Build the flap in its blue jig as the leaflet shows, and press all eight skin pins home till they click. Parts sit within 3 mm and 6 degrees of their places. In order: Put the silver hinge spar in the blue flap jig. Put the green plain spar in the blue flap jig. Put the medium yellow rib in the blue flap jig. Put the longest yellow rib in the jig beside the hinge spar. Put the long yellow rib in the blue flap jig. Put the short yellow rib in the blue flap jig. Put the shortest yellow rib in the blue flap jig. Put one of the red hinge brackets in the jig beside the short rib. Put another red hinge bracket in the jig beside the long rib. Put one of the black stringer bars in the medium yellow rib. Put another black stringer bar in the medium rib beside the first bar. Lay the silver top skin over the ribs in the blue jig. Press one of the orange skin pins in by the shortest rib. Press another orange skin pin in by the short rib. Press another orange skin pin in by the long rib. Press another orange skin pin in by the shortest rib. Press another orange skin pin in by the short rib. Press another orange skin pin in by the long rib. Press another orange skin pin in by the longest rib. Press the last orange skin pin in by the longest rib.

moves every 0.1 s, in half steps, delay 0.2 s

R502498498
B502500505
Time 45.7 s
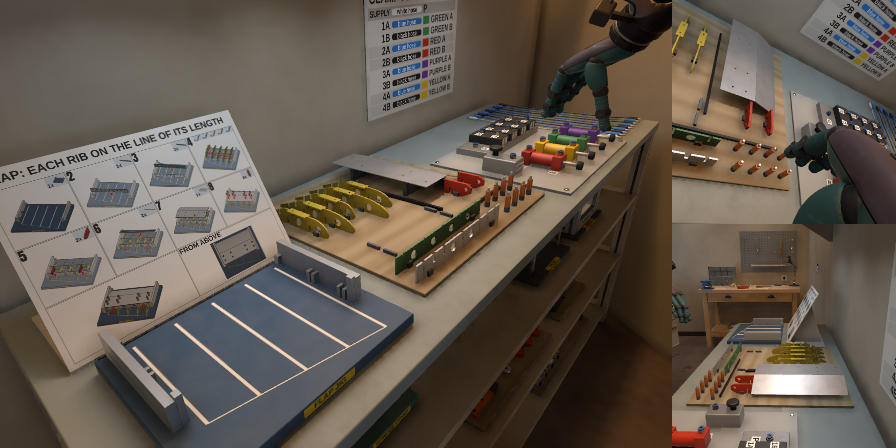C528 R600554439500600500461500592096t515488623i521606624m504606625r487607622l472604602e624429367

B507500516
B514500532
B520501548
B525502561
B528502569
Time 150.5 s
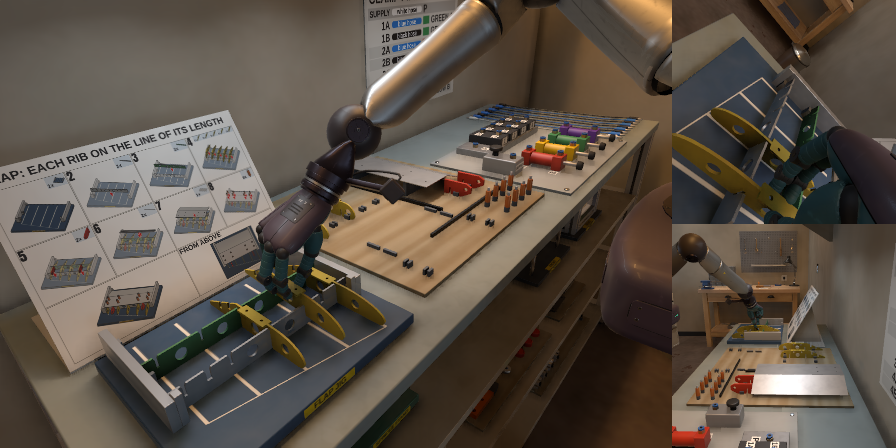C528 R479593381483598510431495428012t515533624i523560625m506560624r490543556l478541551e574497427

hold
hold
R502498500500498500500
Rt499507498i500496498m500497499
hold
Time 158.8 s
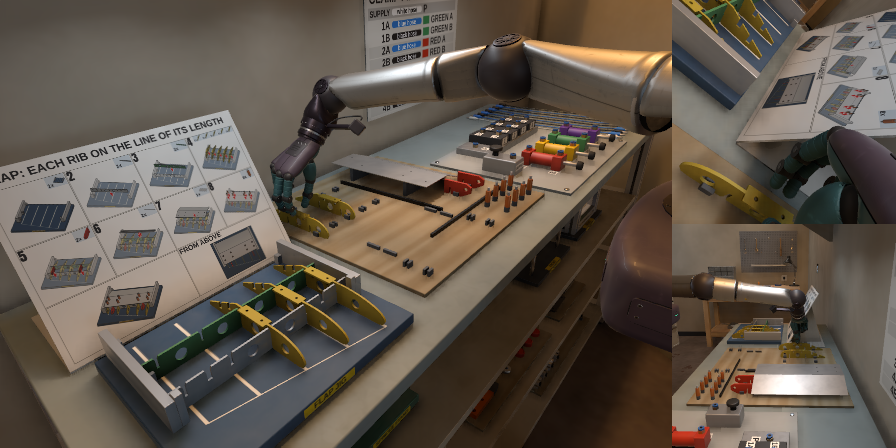C528 R474597458492600505430498428024t515527624i524566626m507566625r490540566l479539559e569531433

hold
hold
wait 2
Rt500505500i500494500m500495500
hold
Ri500493500m500495500
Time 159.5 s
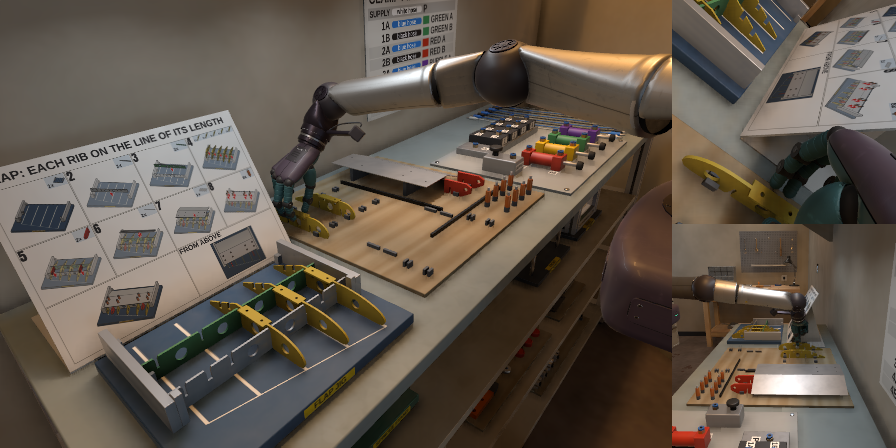C528 R474600459492600505430498428024t515527624i524566626m507566625r490540566l479539559e568533433

Rt500504500i500493500m500495500
Rt500499500i500495500m500495500
Rt500501500i500497499m500499500
R504500500t501507498i499496498m500499499
Rt501512497i499495498m499498498r500500497l500500497
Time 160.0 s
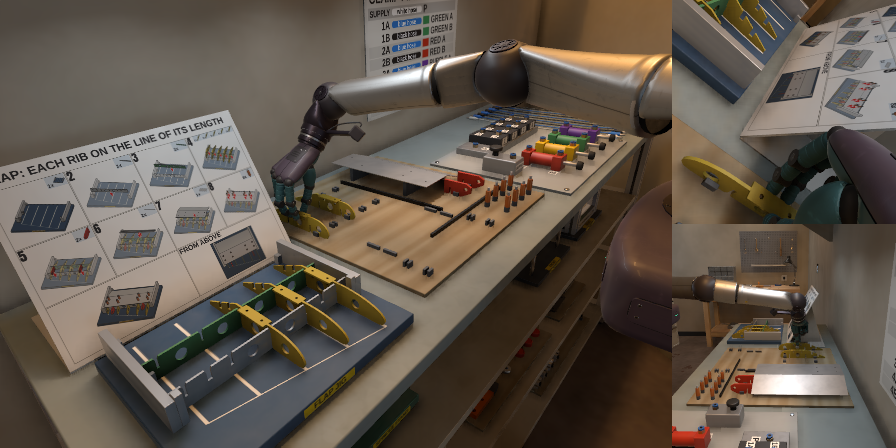C528 R473600459492600505430498428013t515530625i524558627m507559626r490540566l479539559e568533433

Rl501500497
Ri499494498m500496498r500500497
Rm500496499r500500497l501501498
Rl500501498
Rr500500497l500500498
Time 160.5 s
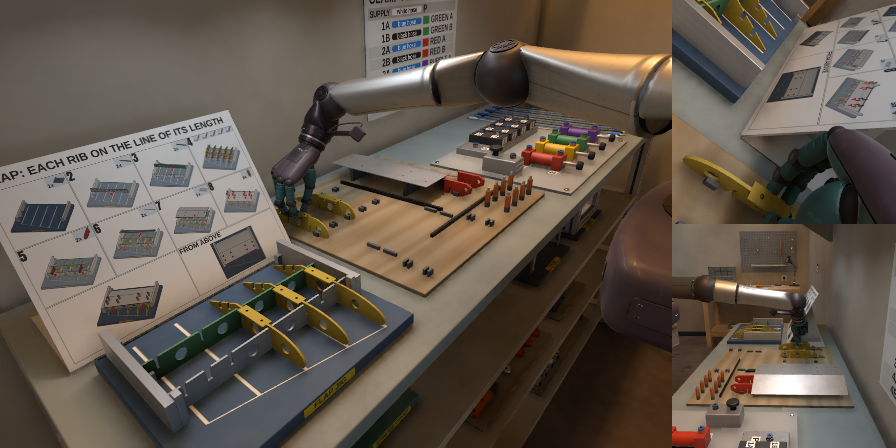C528 R474600459492600505430498428012t515532624i524558626m506559625r490540562l479539556e568533433

Rr500500497l500500498
hold
R502494498r499501498l500501498
R500486498
R502474498
R504460498r500501499l500501499
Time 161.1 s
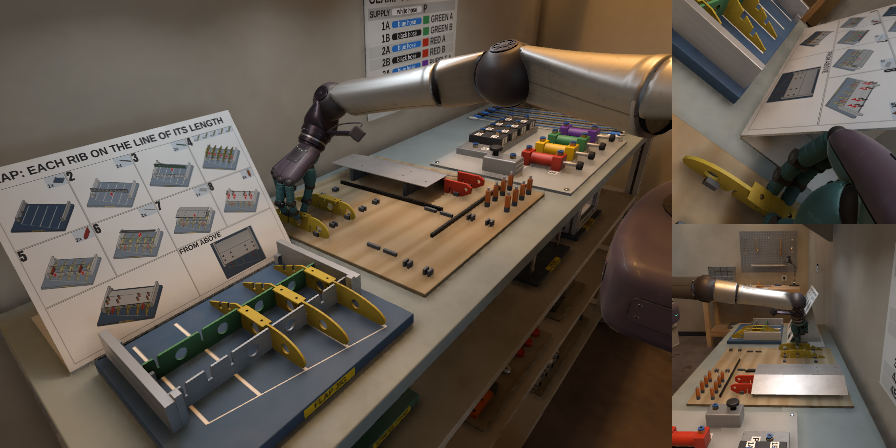C528 R474600459492600505430498428012t515531624i524558626m506559625r491540558l479540553e568533433

R510448492502500498500
R515436483504500496500
R523428473508500494500r500501499
R528424469510500492500e540434508
R538432458510500492500
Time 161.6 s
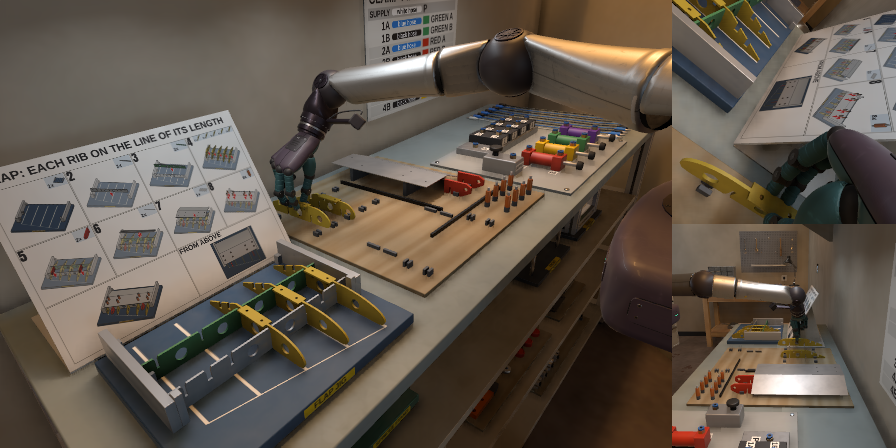C528 R474593458493600506430499428012t515531624i524558626m506559626r490542557l478542551e570528433

R551450445508500494500
R565468429
R580484416
R588492408
R589498401e596450503
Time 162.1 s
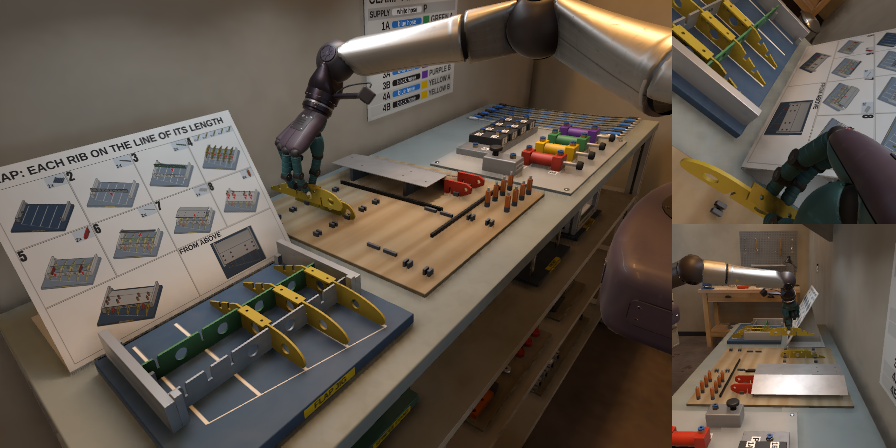C528 R482581450498599512430507429012t515531624i524558626m506559626r490542556l478542551e581514435

R587500400e588454498
R583500400e578456492
R559500399e552460489
R523500397
R483502395
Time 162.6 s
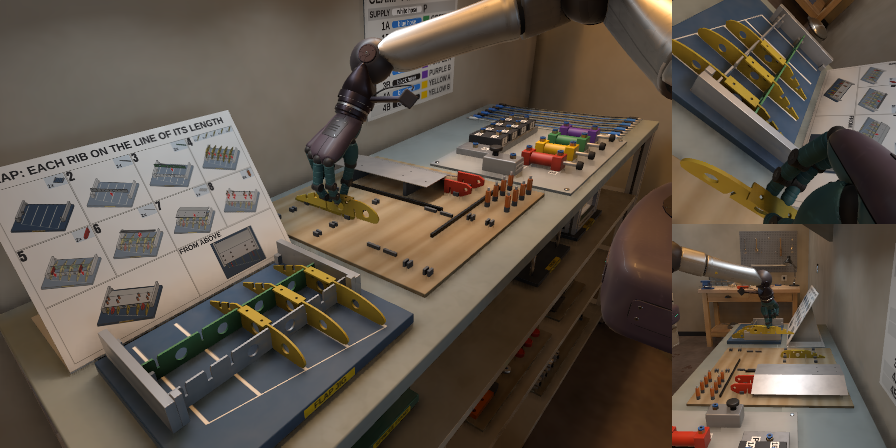C528 R498580431498599512430507429012t515531624i524558626m506559626r490542556l478542551e600503436

R453502392
R437502393
R431500391
R429500393
R427500395e406490469
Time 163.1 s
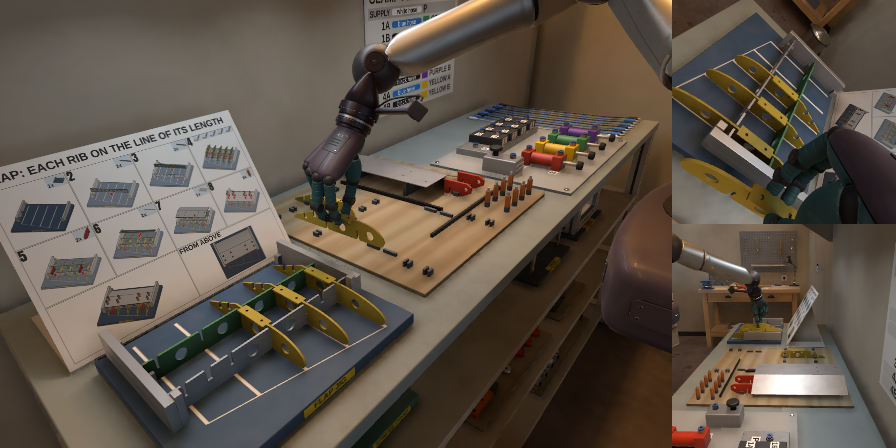C528 R497581414498599512430507429012t515531624i524558626m506559626r490542556l478542551e596497433

R425500396e406492465
R427500393e406494461
R427498391e404492455
R427498391e405494449
R427498393
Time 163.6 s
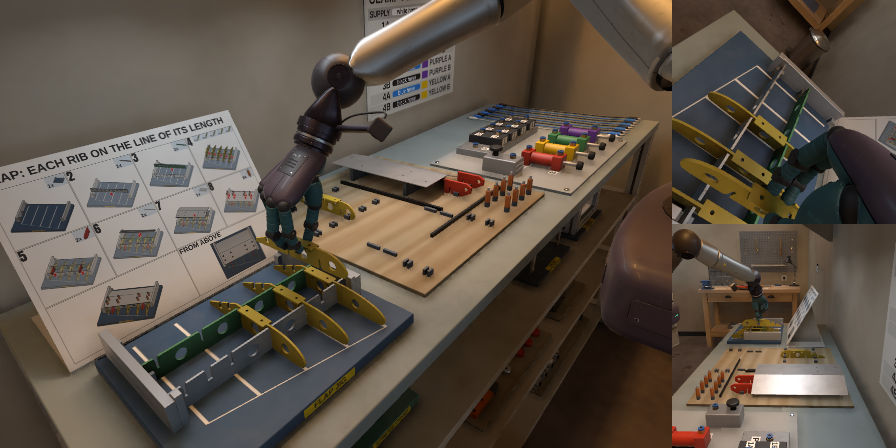C528 R481581391499599511430507429012t515531624i524558626m506559626r490542556l478542551e577494426

R429498395
R431500399
R435506407
R444514421
R453520438
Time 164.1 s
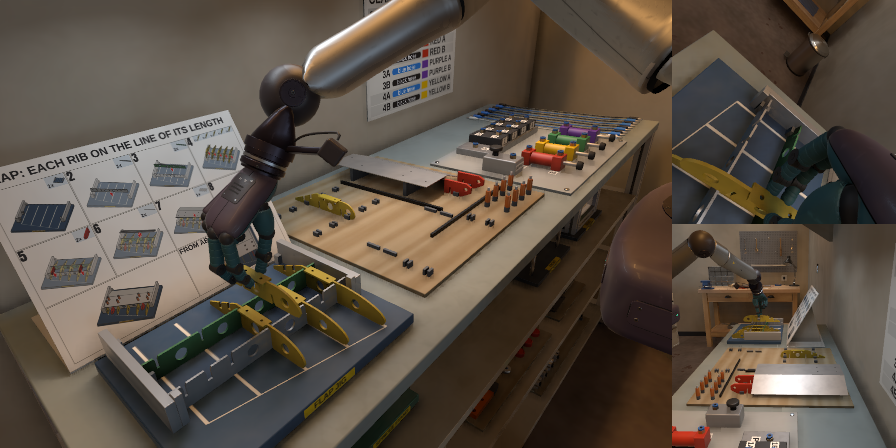C528 R466582371499599512430507429012t515531624i524558626m506559626r490542556l478542551e559493416

R466520456
R476518469
R485512481
R493506488
hold
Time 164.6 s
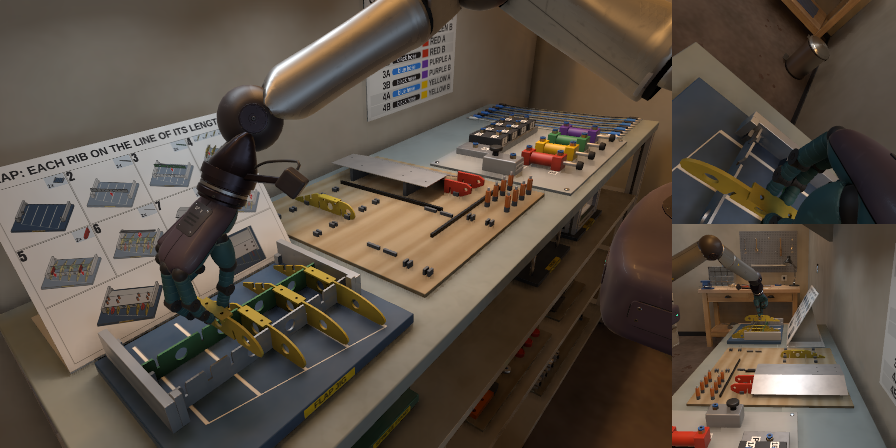C528 R456585359499599512430507429012t515531624i524558626m506559626r490542556l478542551e548496408

hold
hold
R502500502500500502500
R502500502498502504500
R502502504496502506500
R502504506494504508500
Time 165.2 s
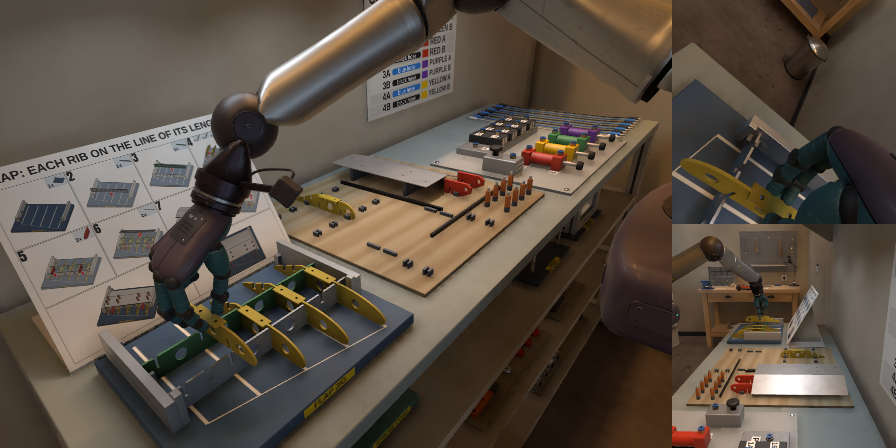C528 R455586358498599512430507429012t515531624i524558626m506559626r490542556l478542551e547496407

R502508506494504508500
R502512504
R502514502
R502516500498500502500
R502516500
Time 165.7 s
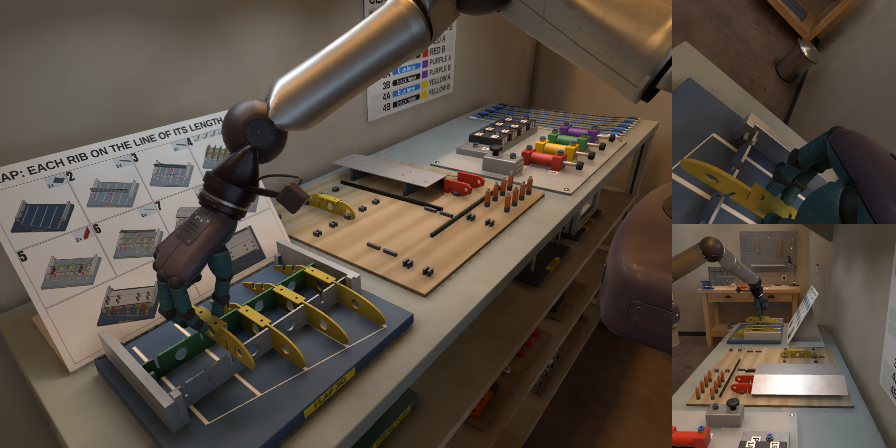C528 R455588359494599509429502430012t515531624i524558626m506559626r490542556l478542551e548497408

R504516500
R504512502
R504508500
hold
hold
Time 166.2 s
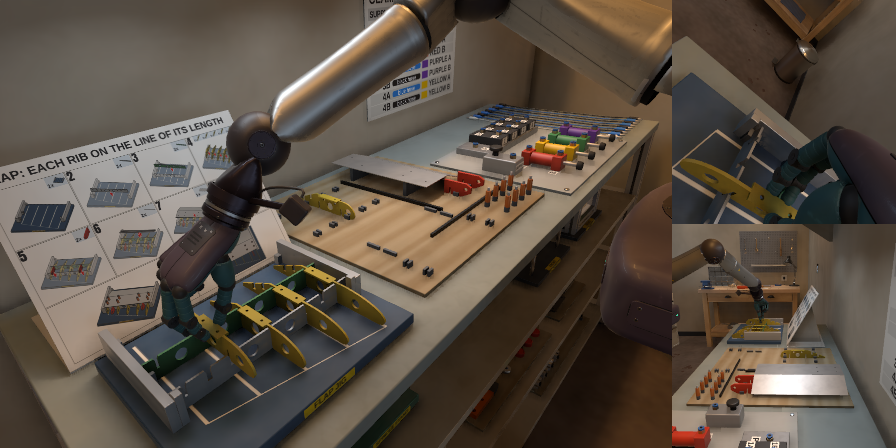C528 R454591359493599508429501430012t515531624i524558626m506559626r490542556l478542551e547499409

hold
hold
R502498500502500500500
R502498498502502500500
R502500498
R502502498
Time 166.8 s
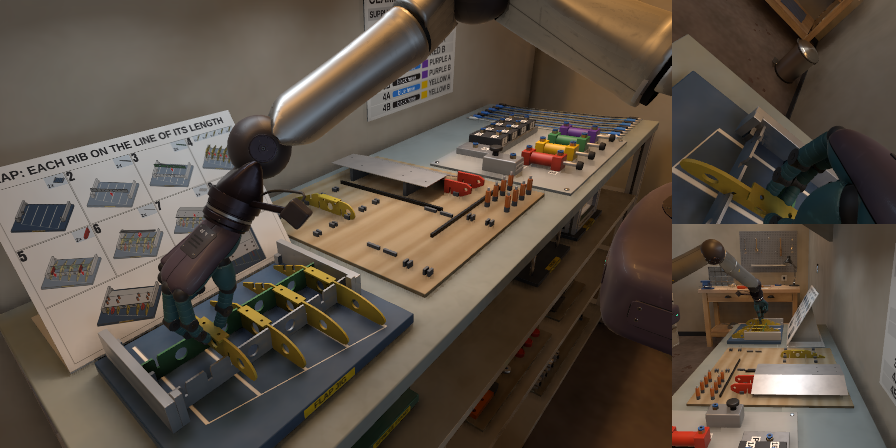C528 R455592359493599509429501430012t515531624i524558626m506559626r490542556l478542551e547499409

R504506500
R504506502
R504508502
hold
R502506500
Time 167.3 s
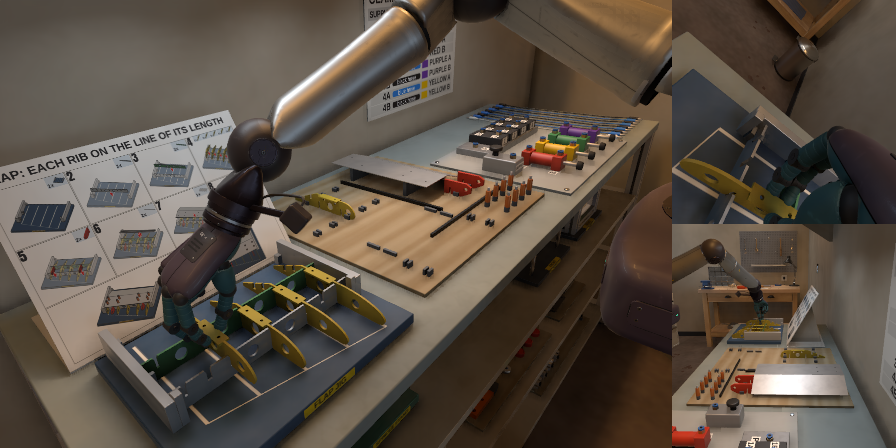C528 R455593358493599509428502430012t515531624i524558626m506559626r490542556l478542551e546499408

R502504500
R504506500
R504506500t502510497m500496498r500501500
R504506500e498512504
hold
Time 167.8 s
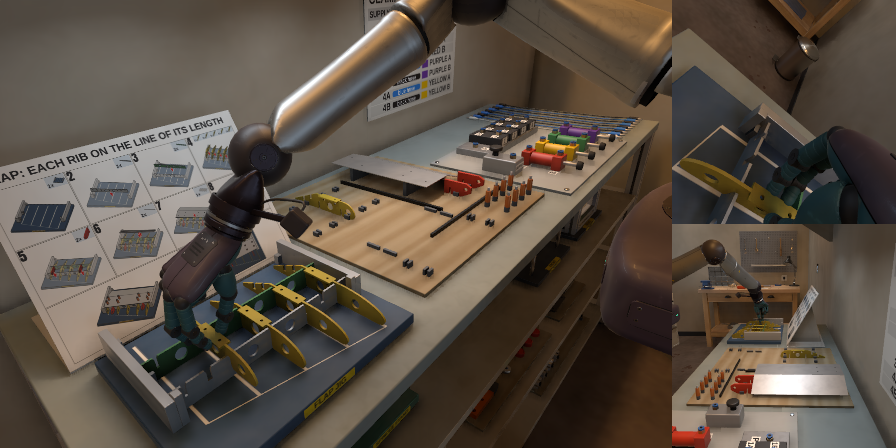C528 R455594358493599509428502430012t515531624i524558626m506559626r490542556l478542551e546500408

R502502500
hold
hold
hold
Rt502508498i499496499m500497499
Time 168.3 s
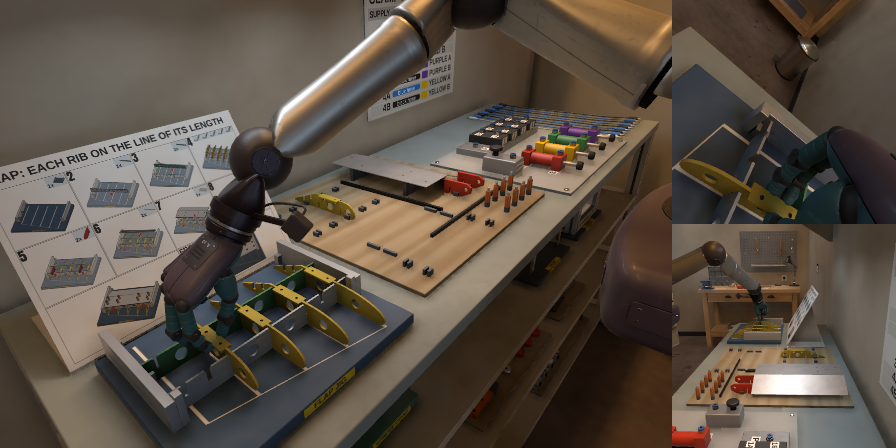C528 R455595358493599509428502430012t515532624i524558626m506559625r490543556l478542551e546501409

Rt501503500i500499500m500499500
Rt500499500i500501500m500501500
Rt500497500i500503500m500503500
Rt500495500i500505500m500505500
Rt500496500i500505500m500505500
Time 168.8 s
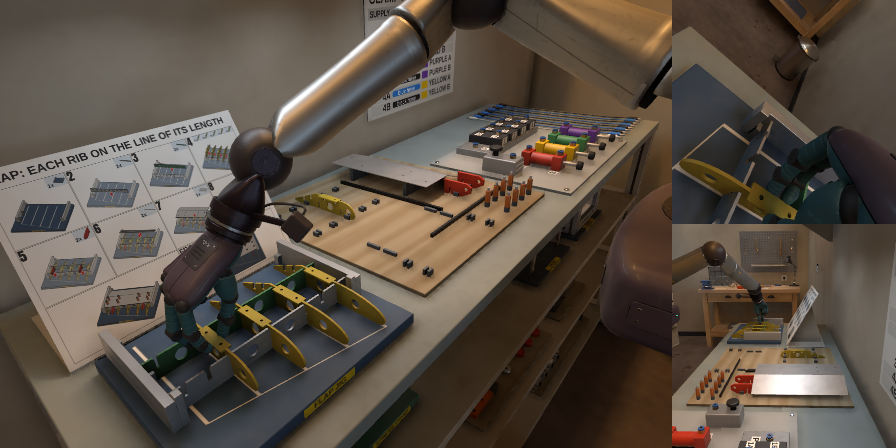C528 R455595358493599509428502430015t515530625i524559626m507560626r490543556l478542551e546501409

Rt500499500i500505500r500500503l500500503
Rt500501500r500499504l500499504
Rr500496505l501498506
Rt500501500r500498505
Rr500500504l500500502
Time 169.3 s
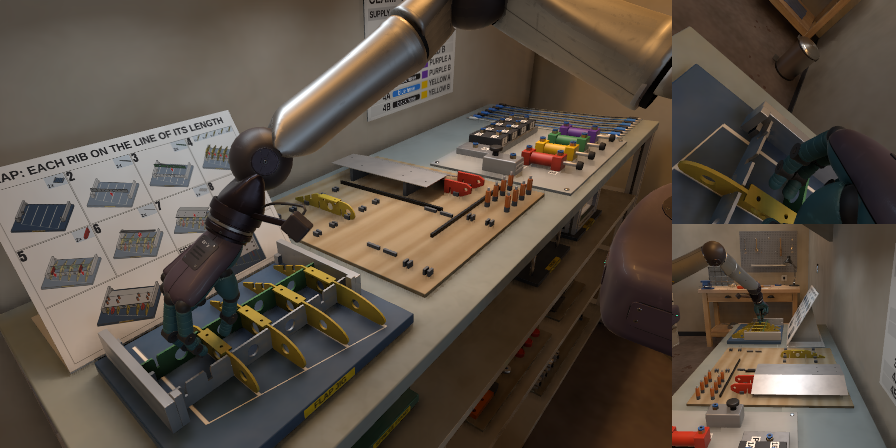C528 R455595358493599509428502430024t515527625i524566626m507566626r490542560l478541554e546501409

Ri499499500r500501503l500500502
Rr500500502
hold
Rr500499501l500499501
hold
R502490500
R504480500i500501500
R506464506
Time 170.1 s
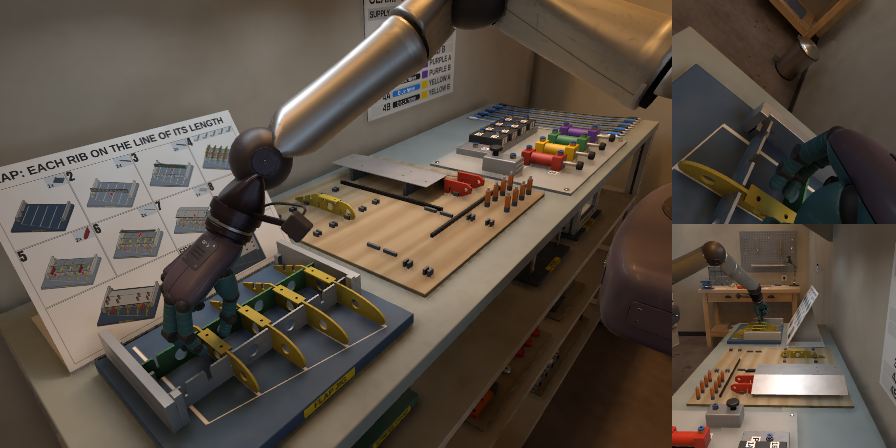C528 R455595358493599509428502430023t515528625i523565626m507566626r490540566l478539560e546501409

R513454513500498500500t500499500m500501500
R528448539498496502500
R543448562498494506500
R558460585498494506500
R569474597
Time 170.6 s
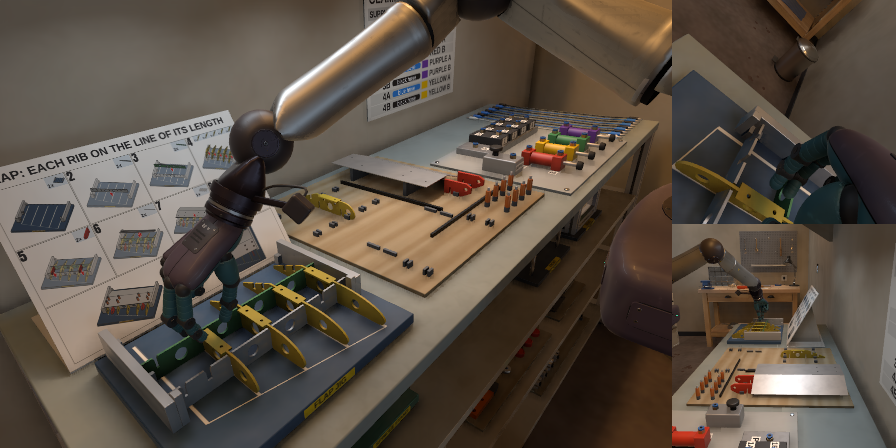C528 R456589360493599509429501430024t515527625i523566626m507566626r490540566l478539560e549498410

R575486600
R579494602e595514567
R581496604
R581498606
R579498606
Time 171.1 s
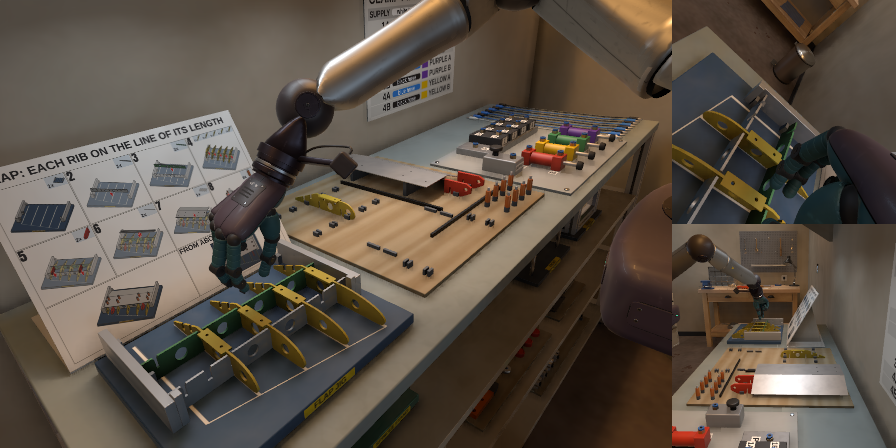C528 R468584378490599508431499428024t515527625i523566626m507567626r490540566l478539560e566497423

R579498608
R579498606
R579500606
R579500604
R579500604e593530523
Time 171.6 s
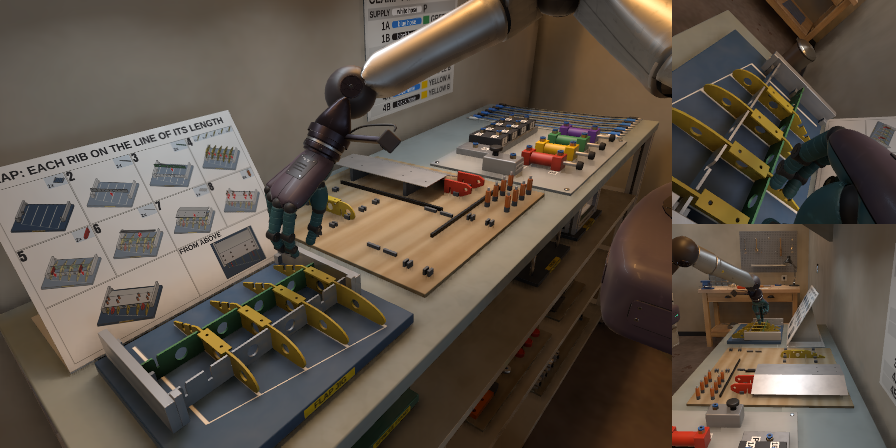C528 R483584398490599508431499428025t515527625i523566626m507567626r490540566l478539560e586501432

R579500604e589532520
R579498604e587532516
R579498606
R577498604
R577498606
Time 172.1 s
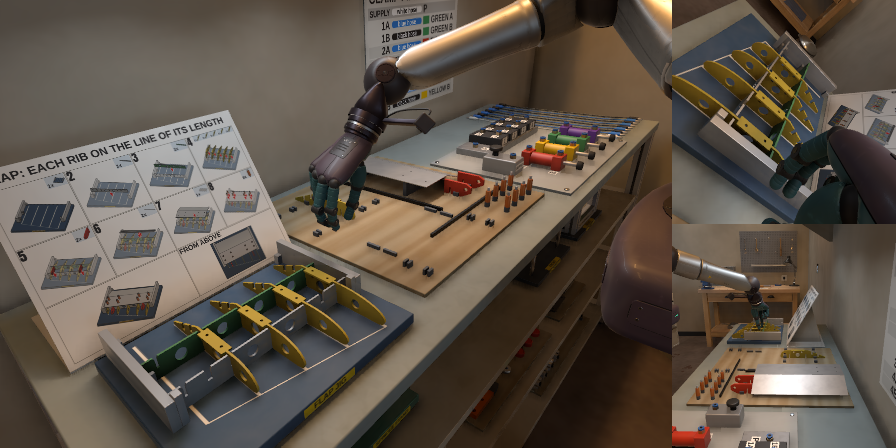C528 R499584419490599508431499428025t515527625i523566626m507567626r490540566l478539560e604506437

R575498606
R563498605
R541500602
R501504596e479538511
R461508594
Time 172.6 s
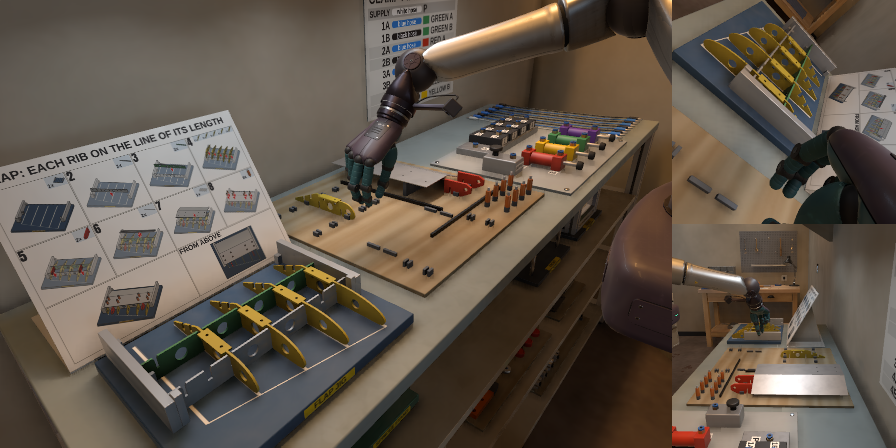C528 R512584437490599508431499428025t515527625i523566626m507567626r490540566l478539560e618511437

R430512592
R414512592
R412514590
R414514586
R424520574
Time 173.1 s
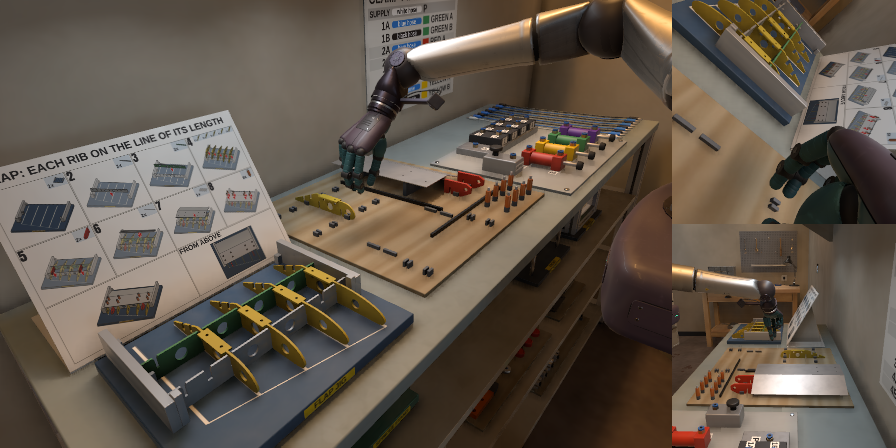C528 R507586459490599507431498428025t515527625i523566626m507567626r490540566l478539560e607518440

R437526561
R454530544
R468532532
R479528521
R485520515
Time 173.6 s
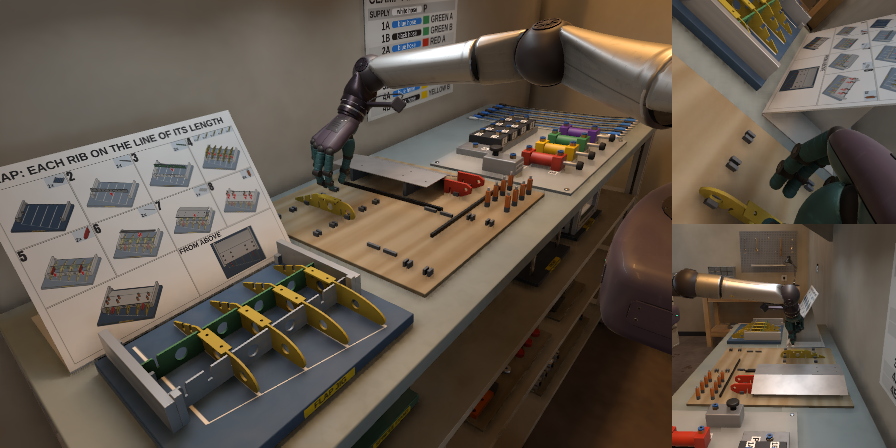C528 R493590473490599507431499428025t515527625i523566626m507567626r490540566l478539560e584527438

hold
R496504502
hold
hold
hold
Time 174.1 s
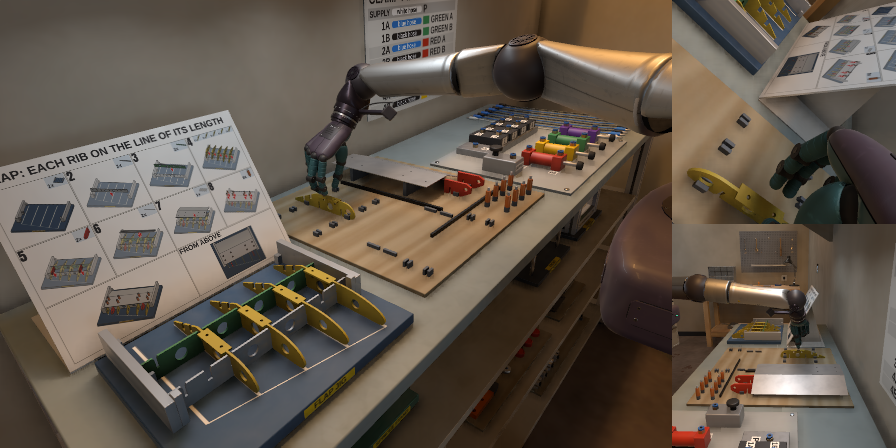C528 R490594477490599508431499428025t515527625i523566626m507567626r490540566l478539560e576532436

hold
hold
R500498498
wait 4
R502502496
R504506496
R504514496
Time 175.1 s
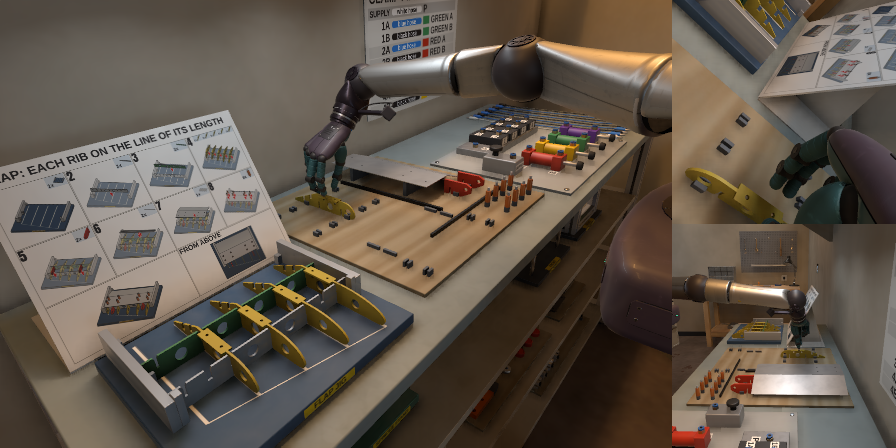C528 R489594477490599508431499428025t515527625i523566626m507567626r490540566l478539560e575532436

R504520496498502500500
R504522496
R504522496
R504518496
R504514498
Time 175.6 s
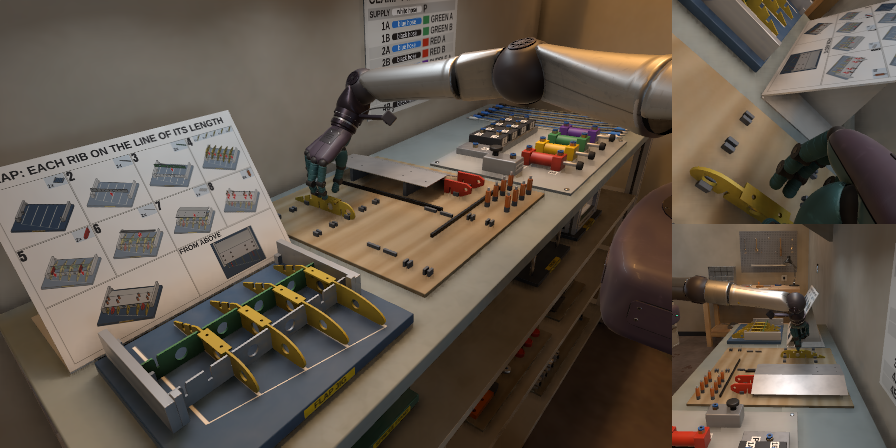C528 R490596476490599508430499428025t515527625i523566626m507567626r490540566l478539560e576533436

R502508498
hold
hold
hold
Rt500506500i500492500m500494500
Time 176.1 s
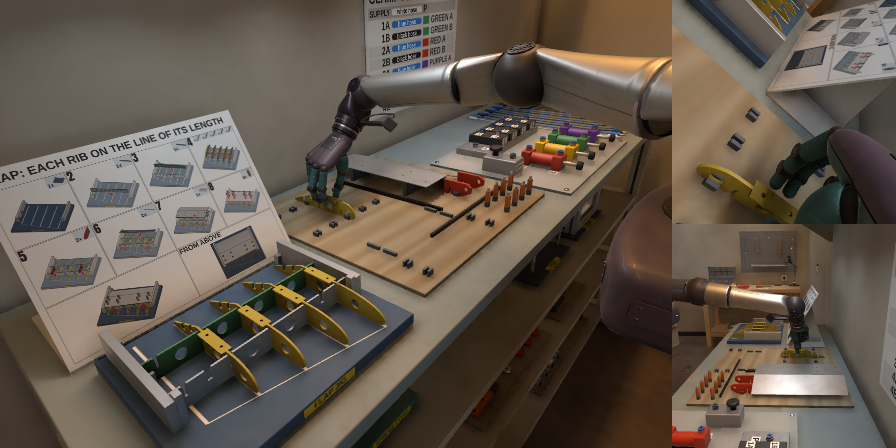C528 R490600476490599507430498429025t515527625i523566626m507567626r490540566l478539560e576535436

hold
Rt500506500i500492499m500494500
Rt500505500i500494499m500494500
Rt500501499i500497499m500494499
Rt500505499i500497499m500498499
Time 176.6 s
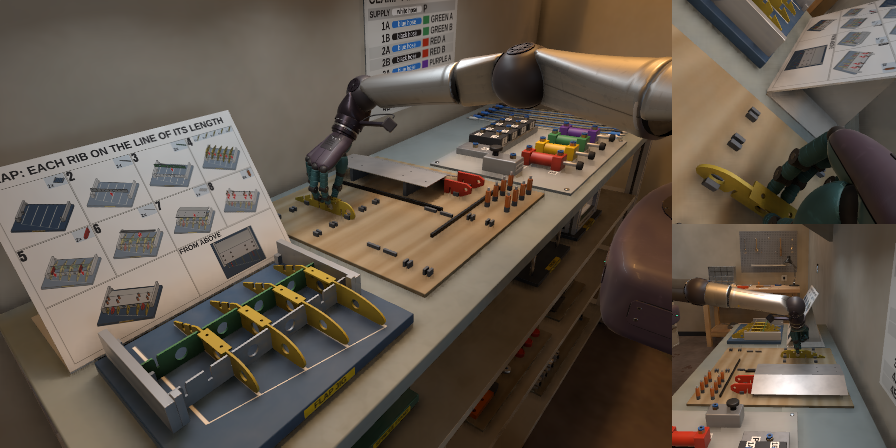C528 R490600476490599507430498429013t515531625i524559626m507560626r490540566l478539560e576535436

Rt501511497i499495498m499498498r500501498l501500498
Rt501513496m499498498r500500497
Rm499496498r500500497l501500497
Rt501510497i499494498r500500497
Rr500500497l501500497
